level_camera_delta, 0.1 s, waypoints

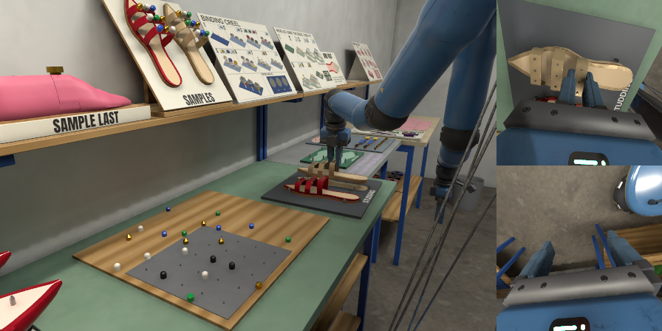R 745 564 1224, 0 100 0, -53 0 -85, 94. L 306 330 1168, 9 98 16, 86 1 -51, 17. Base. Camera 1243, 0 28 96, 100 0 0

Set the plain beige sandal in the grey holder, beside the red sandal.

R500500499 L502503500499499500483 B499500500
